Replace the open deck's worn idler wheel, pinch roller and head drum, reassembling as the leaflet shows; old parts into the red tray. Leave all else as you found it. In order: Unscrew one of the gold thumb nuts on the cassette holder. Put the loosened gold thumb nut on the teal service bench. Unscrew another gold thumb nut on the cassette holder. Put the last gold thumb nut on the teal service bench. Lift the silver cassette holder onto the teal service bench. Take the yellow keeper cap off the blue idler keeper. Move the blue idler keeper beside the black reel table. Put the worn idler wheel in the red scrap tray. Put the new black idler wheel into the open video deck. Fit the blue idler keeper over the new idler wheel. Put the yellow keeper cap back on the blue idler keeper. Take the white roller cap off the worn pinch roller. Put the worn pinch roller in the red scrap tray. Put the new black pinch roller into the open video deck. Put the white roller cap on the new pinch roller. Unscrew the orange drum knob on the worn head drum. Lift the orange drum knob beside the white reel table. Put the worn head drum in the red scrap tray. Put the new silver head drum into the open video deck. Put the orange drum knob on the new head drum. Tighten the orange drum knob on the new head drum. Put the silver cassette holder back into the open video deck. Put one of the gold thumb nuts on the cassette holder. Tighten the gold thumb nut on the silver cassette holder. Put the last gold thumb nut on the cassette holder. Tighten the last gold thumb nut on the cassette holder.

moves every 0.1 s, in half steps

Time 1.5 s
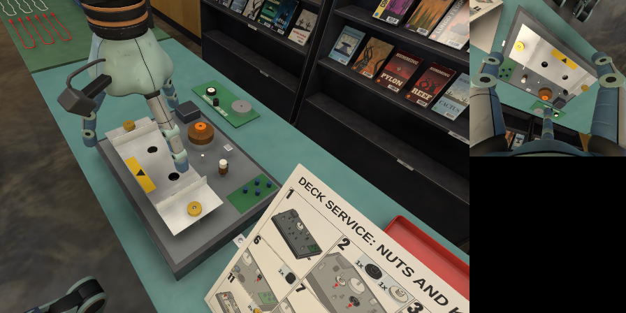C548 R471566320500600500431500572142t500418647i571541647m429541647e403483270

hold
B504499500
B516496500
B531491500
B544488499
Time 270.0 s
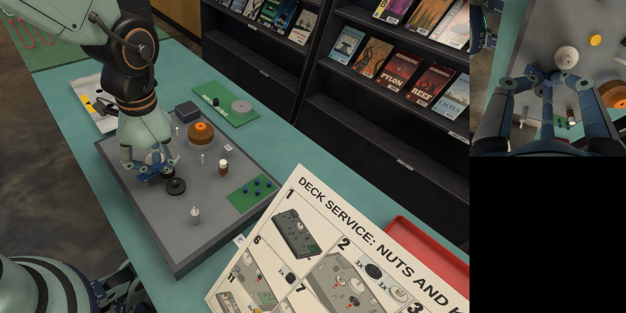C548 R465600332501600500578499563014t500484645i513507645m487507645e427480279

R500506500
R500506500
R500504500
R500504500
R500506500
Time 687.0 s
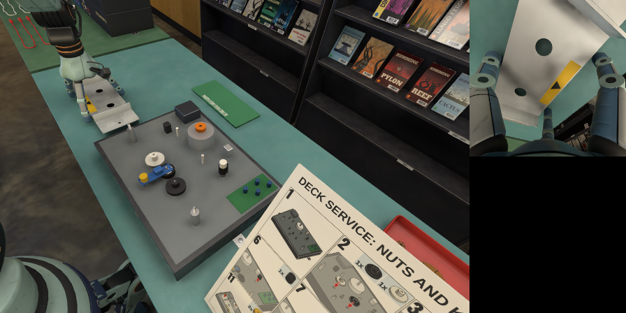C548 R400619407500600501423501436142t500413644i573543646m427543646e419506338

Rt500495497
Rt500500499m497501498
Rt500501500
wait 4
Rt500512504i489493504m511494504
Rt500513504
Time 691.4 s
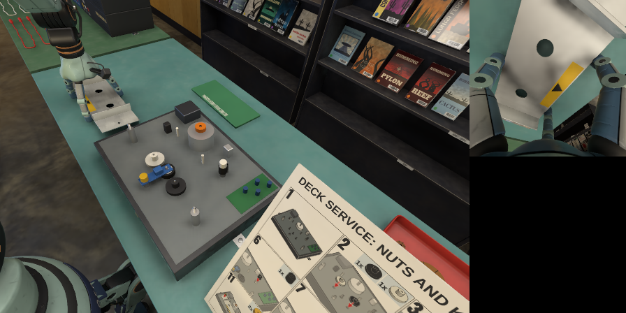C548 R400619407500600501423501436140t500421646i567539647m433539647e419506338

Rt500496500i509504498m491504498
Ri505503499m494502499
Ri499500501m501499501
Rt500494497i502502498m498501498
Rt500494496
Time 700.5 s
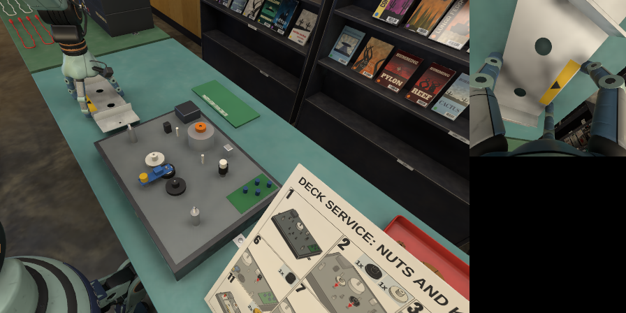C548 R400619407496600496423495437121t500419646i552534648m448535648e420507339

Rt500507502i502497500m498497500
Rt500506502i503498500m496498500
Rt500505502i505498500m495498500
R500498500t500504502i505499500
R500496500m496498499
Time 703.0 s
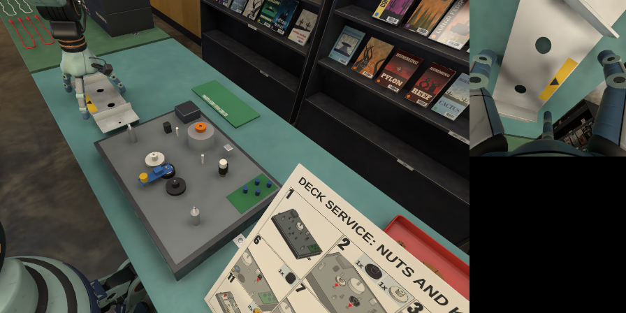C548 R400617407496600496423495437142t500410642i577545642m423545642e420507338

hold
hold
hold
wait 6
R502504502
R502508502500502500500
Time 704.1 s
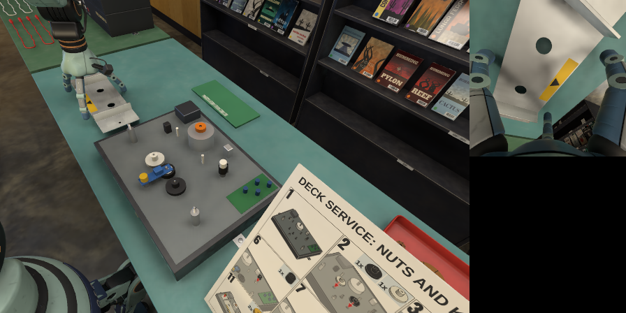C548 R400617407496600496423495437142t500409641i578545641m422545641e420507339

R502510502
R502508500
hold
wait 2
Rt500513505i491495505m509495505
hold
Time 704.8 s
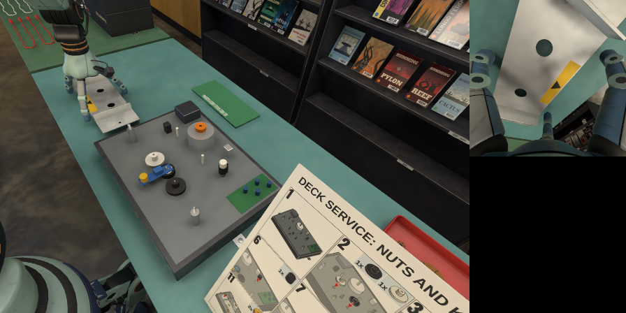C548 R401619407496600496422495437142t500411642i577545642m423544642e420508339

Rt500511505m508495505
Ri492495502m508495502
Rt500491497i494496502m506497502
Rt500495498i492495503m509495503
Rt500504501i484491505m516491505
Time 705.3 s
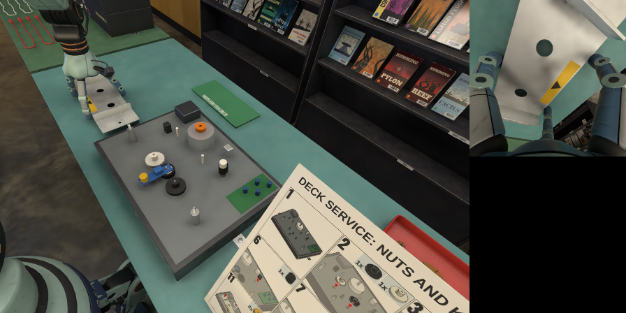C548 R401618407496600496422495437141t500415644i565538647m435538647e420508339

R500500502t500522507i470483502m530483502
Rt500521506
Rt500522506i483486498m518486498
Ri488486498m512486498
hold
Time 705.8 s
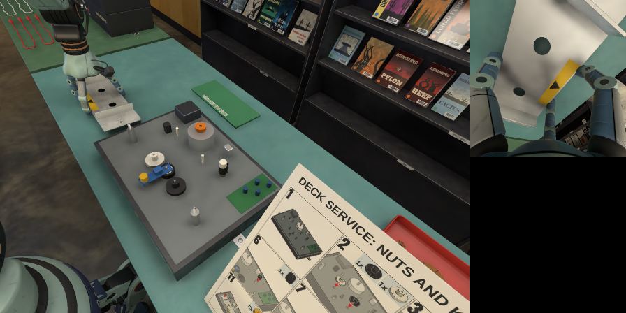C548 R401619407496600496422495437107t500418646i541531649m460531649e420508339

Rt500520506i496490500m503490500
Rt500518499i494493497m506493497
Rt500516497i504500499m495499499
Rt500511497i507502499m493501499
Rt500513498i497496499m503495499
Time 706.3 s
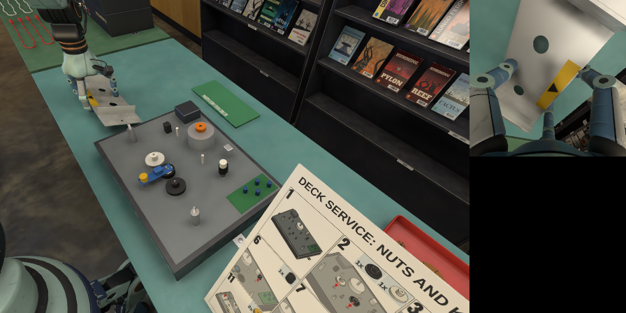C548 R401618408497600497422496437085t500439647i538525647m462525647e420507339

Rt500497500i515506500m485506500
Rt500496500i515506500m485506500
Rt500494500i516507500m484507500
Rm491504499
Rt500495500i507504499m493504499
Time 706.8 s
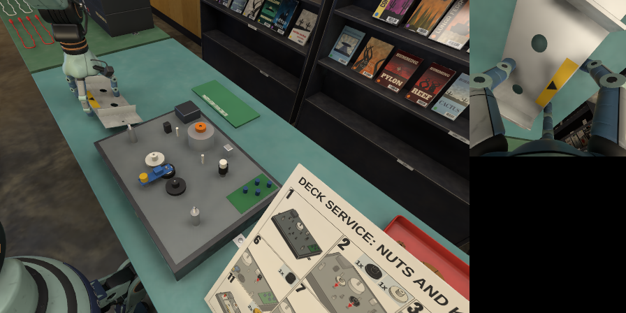C548 R401618408497600497422496437110t500436647i554531647m446531647e420507339

Rt500495499
Rt500499500i500500499m500500499
Rt500502500
R500500500t500498500i502501500m498501500
R500498500t500495500i505503500m495503500
R500498502t500497500i503502500m497502500
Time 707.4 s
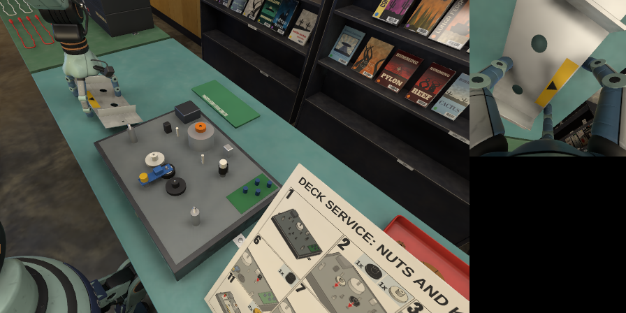C548 R401618408496600497422495437121t500431646i559534647m441534647e420508339

R502498502t500490499i508505500m492504500
R502498502t500497500i502501500m498501500
R502496502t500491500i511506499m489506499
R500494500t500496500i501501500m499501500
R500496500t500489497i511506497m489506497
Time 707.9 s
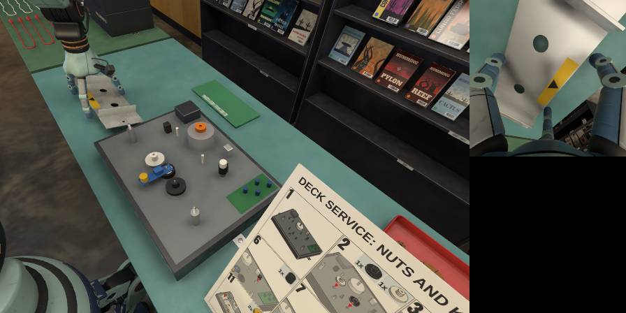C548 R401617408496600496422495437142t500420646i568540646m431540646e420507339

Rt500488495i510506495m490506495
Rt500491496
hold
Rt500499499
hold
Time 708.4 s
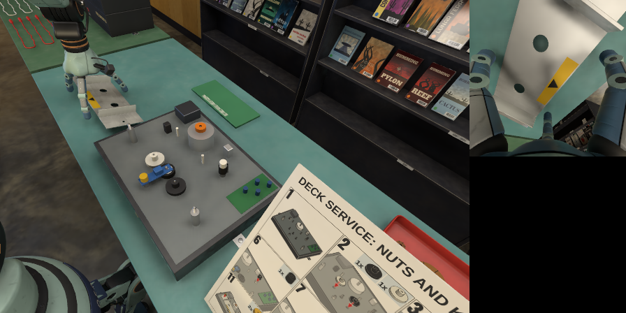C548 R401617408496600496422495437142t500409641i578545642m422545642e420507339

Ri501500500
hold
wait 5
R500490500
R500480500
R498470500
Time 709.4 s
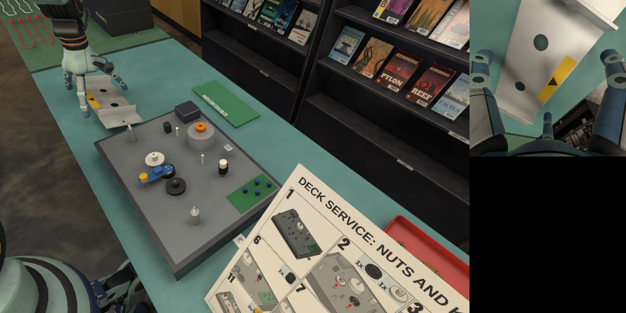C548 R401615408496600497422495437142t500409641i579545641m422545641e420506338

R498466500i499499500
R500462500t500505503i493496504m505497503
R500464502500504500500i495498503m503498502
R500476502500516500500i497499502m503498502
R502490500498528498500t500503502i498499502m502499502
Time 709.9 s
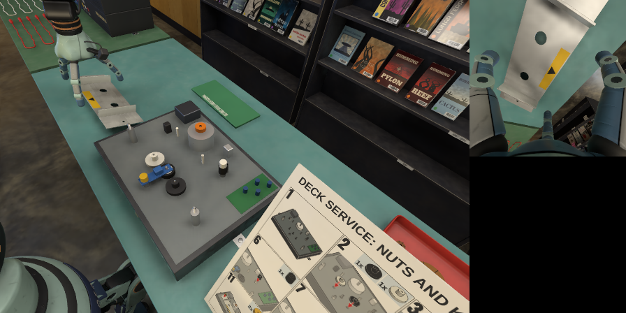C548 R401606408496600497419495441142t500413644i574543644m425543643e421503335

R502494500498534498500i497498502m502499502
R502494502498536500500t500508502m507496503
R502494502498536500500t500504501i496497501m504497502
R502492502498536500500t500508501i492495501m509495501
R500492502498534500500t500501501i495497502m503498502
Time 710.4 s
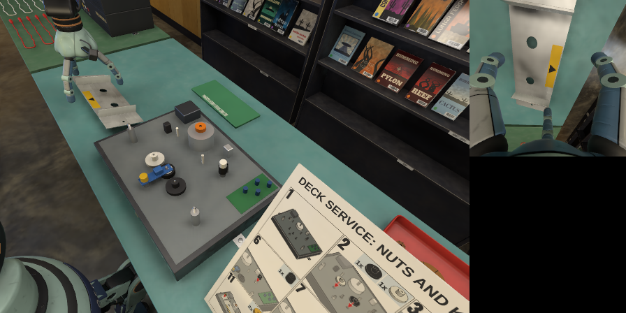C548 R401604408496600496404495471142t500421646i568539647m431540646e421503335

R502492500496536500500t500508503i488493504m512494504
R502492500496536500500t500503500i496498500m504498500
R502492502496536500500t500508500i493496499m507496499
R504494504496534500500t500507499m504497498
R504496504496534498500t500501500i499499500m501499500
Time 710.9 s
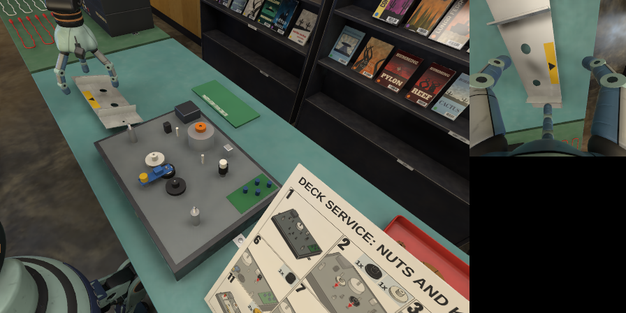C548 R402602409494600495400494505120t500430647i558533647m441534647e422503335

R504496504496534498500t500508501i490494501m510494501
R504496504498536500500t500506499i493496499m504498499
R506496506496536500500t500510499m506497499
R506498506496534500500t500502499i499500499
R506500506496534500500i498499500m502499500
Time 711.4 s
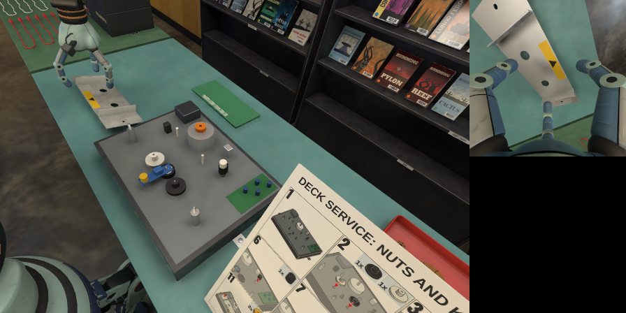C548 R403601410492599493408496538103t500440647i551529647m448530647e422504336

R508500505496534500500t500507500i496498500m504498500
R508500505494534500500t500510500
R506500504494536500500t500511500i496498500m508495500
R506502504494536498500i496498500m504498500
R506502504496534498500t500499500i496498500m504498500
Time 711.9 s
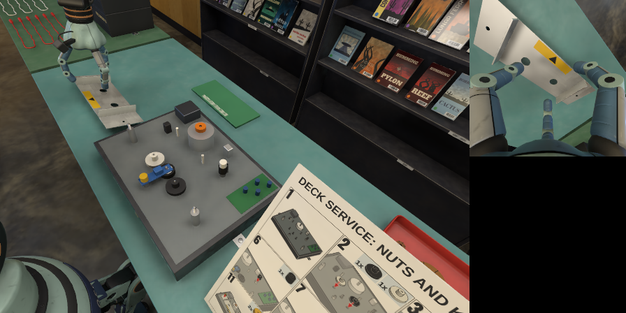C548 R405601411490599491426499567088t500450647i546527647m455526647e423506337

R504506504496534500500t500498500i496498500m503498500
R504508504494536500500t500501500i498499500m502498500
R504508502494536498500t500508499i492495499m508495499
R502508502494534498500t500503500i499499500m501499500
R500508500494534498500t500506499i492495499m508496499
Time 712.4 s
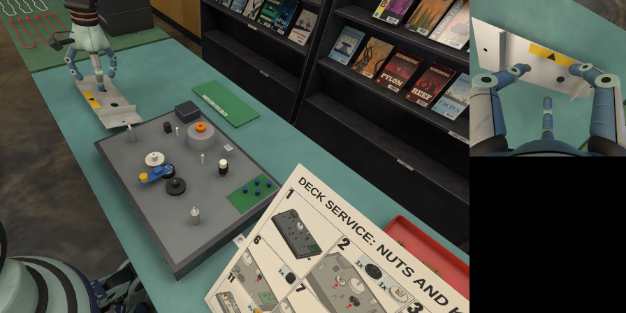C548 R406603412488599490452503587076t500453646i539523646m460523646e424507339

R500508498494534498500t500498500i503502500m497502500
R498508498494534498500
R498508498494536498500
R498508500492536499500m498501500
R498508500492534499500
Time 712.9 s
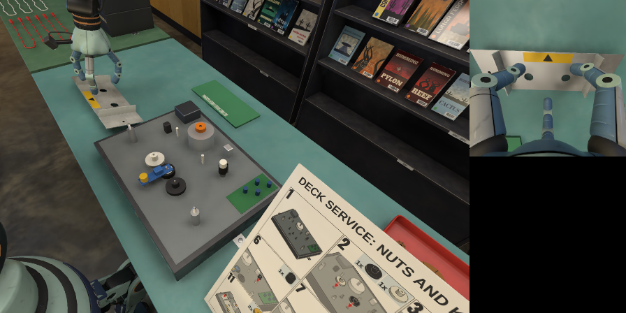C548 R406605411486598488483510598081t500452646i542524646m458524646e424509340

R500508500494534498500
R500508498494534498500
R500508498494534496500
R498508500492534497500
R498508500492534497500
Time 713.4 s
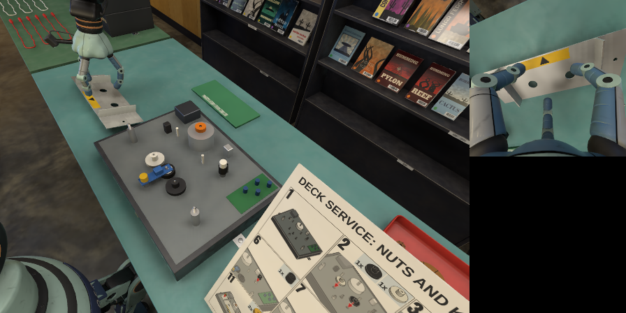C548 R405608411484598486516516597081t500452646i542524646m458524646e425510341

R500508498494536496500
R500508496494534496500
R498508498494534496500
R498508500494534496500
R500508500494534496500
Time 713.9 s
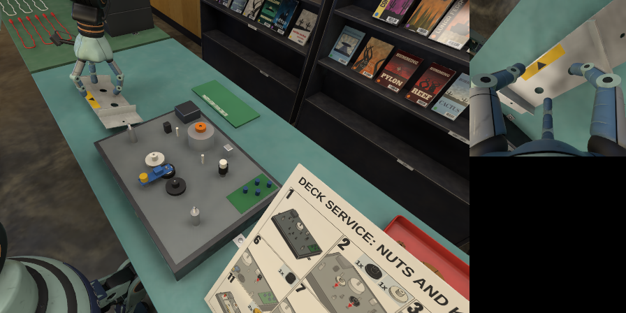C548 R405610411483597485547521585081t500452646i542524646m458524646e425511342

R500508500494534496500
R500508498494534496500
R500508498494534494500
R498508498494532494500
R498506500496520496500
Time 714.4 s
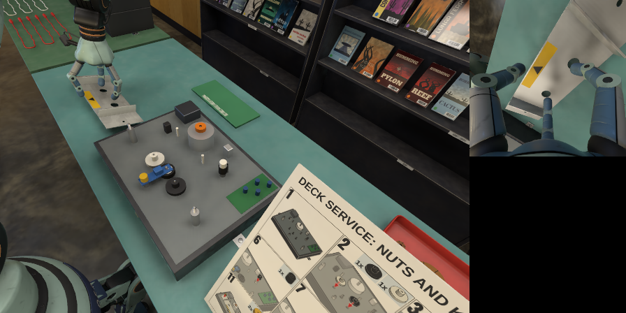C548 R405612410482597485573523565081t500452646i542525646m458524646e425512343

R500502500498508500500
R500500500
R500500500500500500500
hold
hold
R500502500
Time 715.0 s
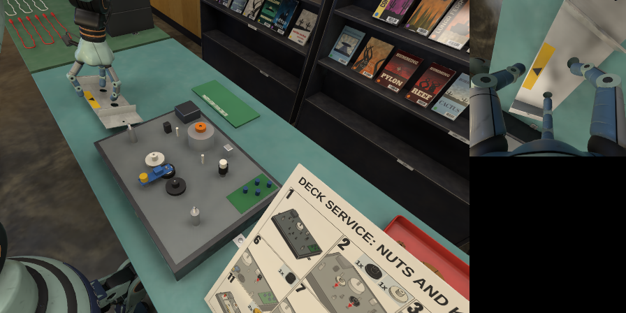C548 R405612410482597485575524562081t500452646i542524646m458524646e425512343

R500506500
R498510498
R498510498
R500508498
R500508500
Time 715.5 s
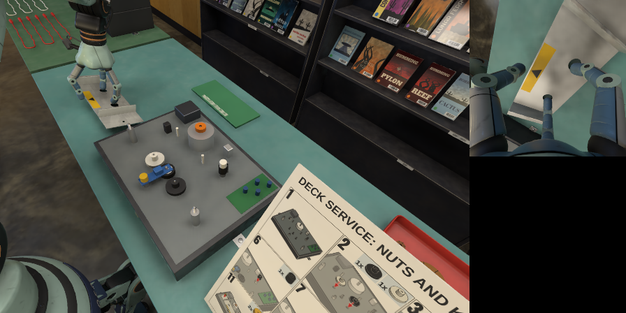C548 R405615410482597485575524562081t500452646i542524646m458524646e425513344

R500506500
R500504500
R498504498
R498504498
R498504500
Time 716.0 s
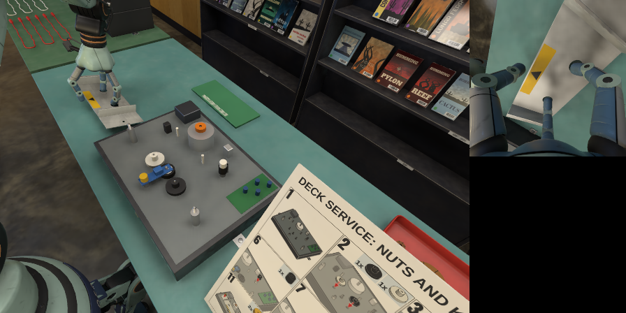C548 R404616410482597485575524562081t500452646i542524646m458524646e425513344

R498506500
R498506498
R500504498
R500504498
R500506498
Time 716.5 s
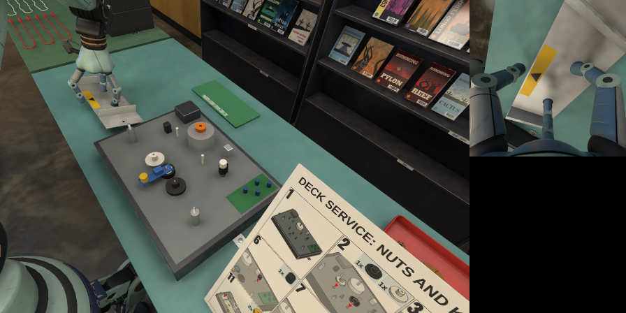C548 R404617410482597485575524562081t500452646i542525646m458524646e425513344

hold
R500502500
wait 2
Rt500501500i499499500m501499500
Rt500505500i494497500m506497500
Rt500503500i497498500m503498500
Rt500503500i496497500m504498500
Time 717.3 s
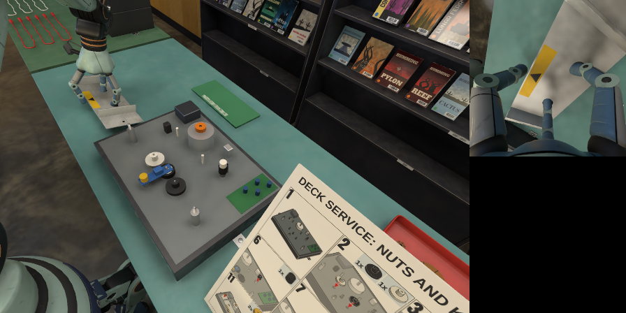C548 R404618410482597485575524562076t500455646i541523646m459523647e425513344

Rt500505499i491495499m509495499
Rt500509499i486493498m513493498
Rt500509498i485493497m514493497
Rm514493497
hold
Rt500506499
Rm514494497
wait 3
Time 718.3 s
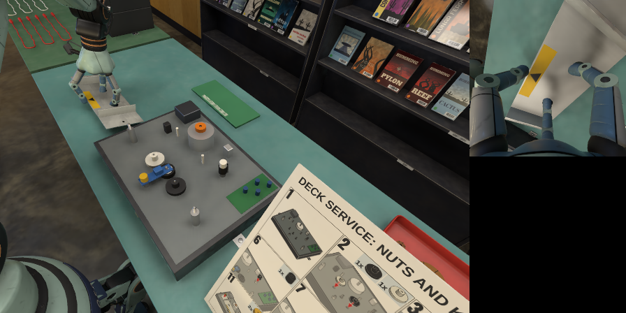C548 R404618409482597485575524562072t500458646i540522646m461521646e425513344

R500498500
R500496500
hold
R500496502
R500494502
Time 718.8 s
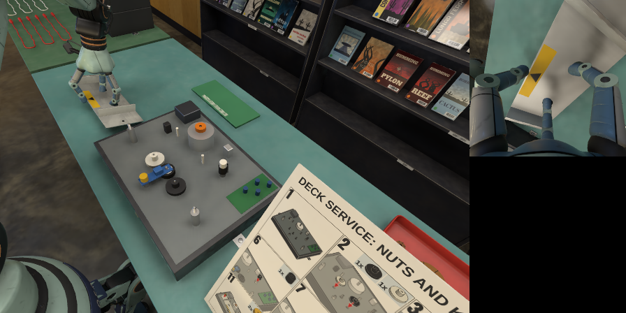C548 R404617410482597485575524562072t500458646i540522646m461521646e425513344

R500492500
R500490500
R500492500
R500492500
R500490500m515495497
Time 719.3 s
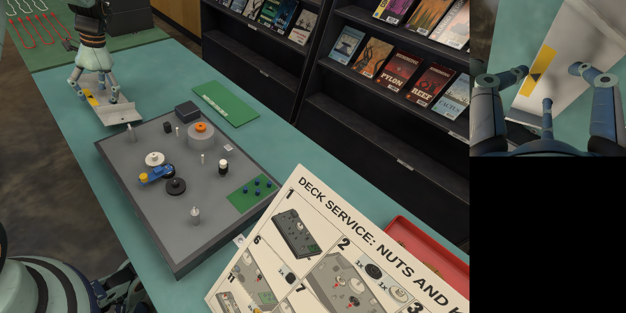C548 R404615410482597485575524562072t500458646i540522646m461521646e425513344

hold
hold
hold
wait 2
R502494500
R502490498i485495497
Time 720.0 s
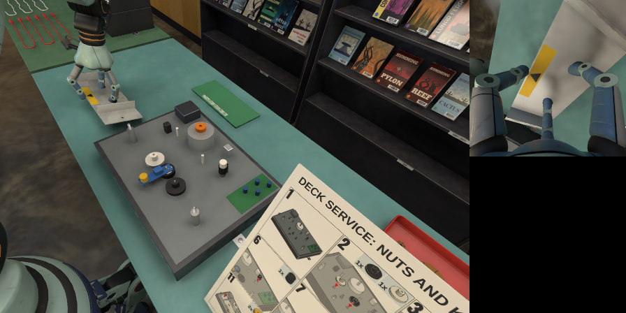C548 R404614410482597485575524562072t500458646i540521646m461522646e425512343

R500484498502500498500
R500480498502500496500
R500472498504500496500
R500466498506500496500
R500458496506500494500
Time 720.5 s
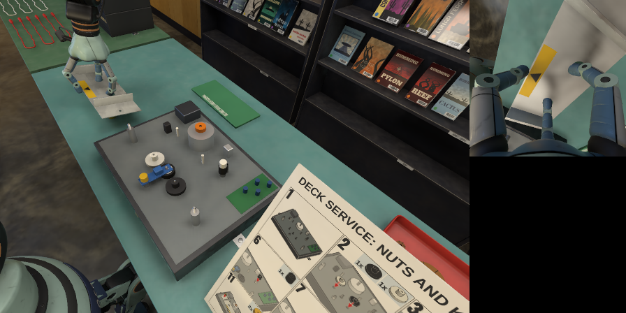C548 R404607409485598488576519562072t500458646i540522646m461522646e424508340

R500454496503500492500
R502446494505500492500
R505442490506500494500
R509442481506500494500
R516450475505500492500
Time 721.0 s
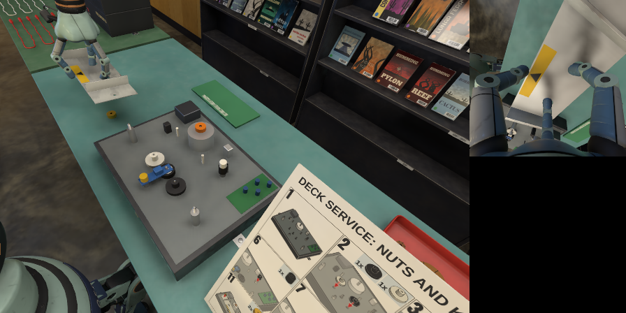C548 R406593406492599493577510563072t500458646i540522646m461522646e424501331

R524458464505500492500
R531470458506500494500
R535480454506500494500i484496497m515495497
R537490451504500494500
R537496449504500494500
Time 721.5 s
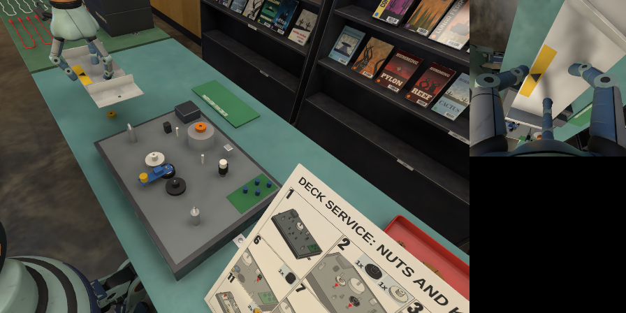C548 R415587394498600499577502563072t500458646i539522646m461522646e427491317

R537500451504500494500i485496497
R537500451
R537498451m515496497
R537496451i485495497
R537496451
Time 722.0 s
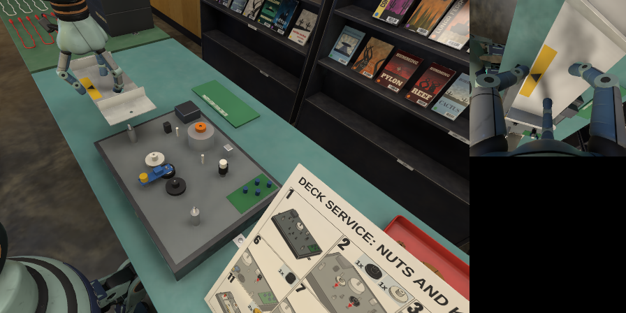C548 R425587381500600500577500563072t500458646i540522646m461522646e431486304

R537498451
R537498449
R537496449
R537496449i484495497
R537498449
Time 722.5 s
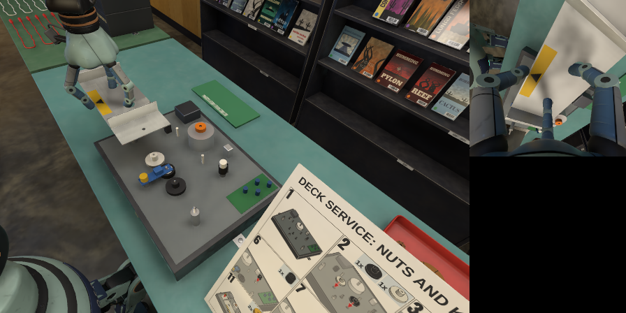C548 R435587367500600500577500563072t500458646i539522646m461522646e432482292

R537498451
R537498451
R535500450
R537500449
R539498451
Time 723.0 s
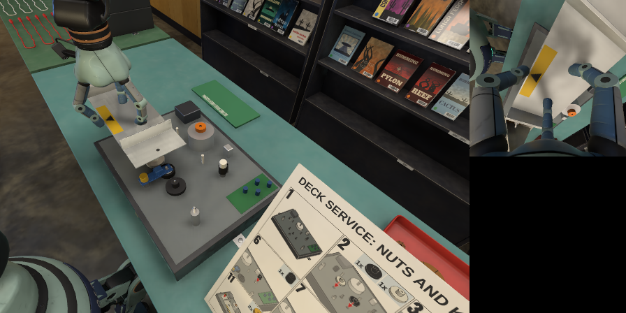C548 R445587353500600500577500563072t500459646i539522646m461522646e431481281

R539498451
R539500453
R539500453
R539500453
R539498451
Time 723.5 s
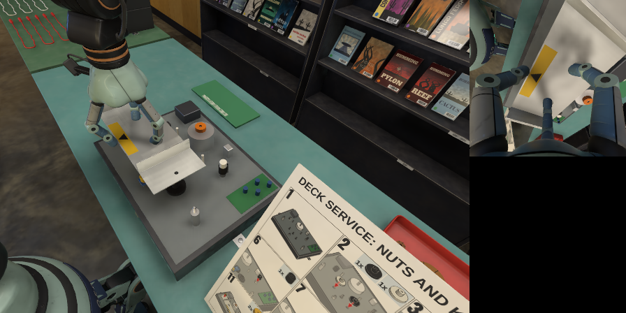C548 R456587340500600500577500563072t500459646i539522646m461522646e426480273

R537500453i485496497
R531502460
R528506466t500505499
R520514475m516496497
R513522481
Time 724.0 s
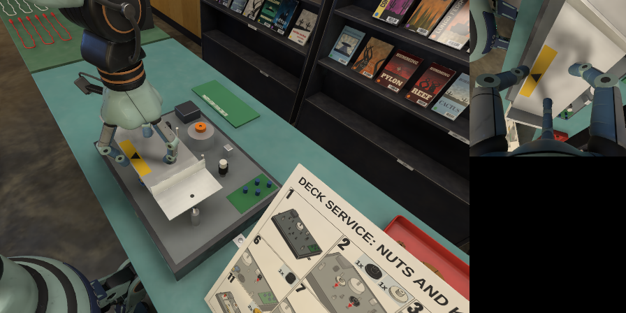C548 R463589331500600500577500563072t500459646i540522646m461522646e421479271

R505522490
R502518496
R500512498
R500506500
hold
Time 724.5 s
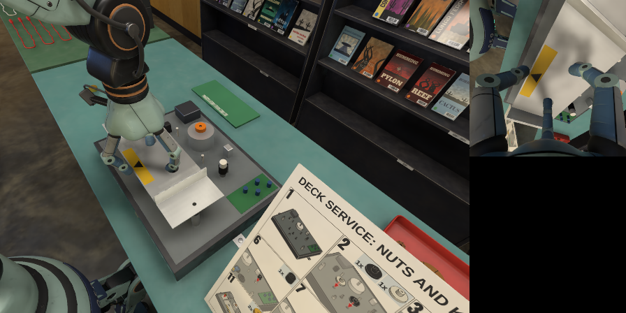C548 R463593330500600500577500563072t500459646i540523646m461522646e423479273

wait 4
R500500500
R500502500i484496497
R500504500
R498504500m516496497
R498504498
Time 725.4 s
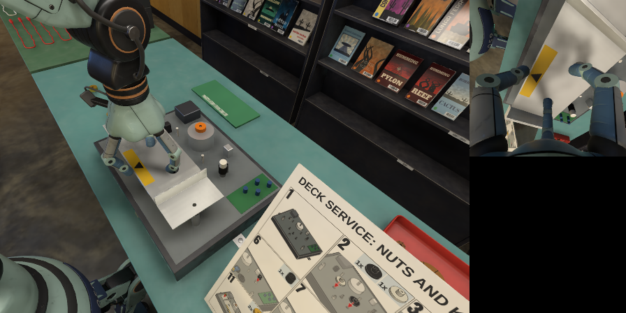C548 R463594330500600500577500563072t500459646i540523646m461522646e423479273

R500504498
R500502500
hold
hold
hold
R500500500
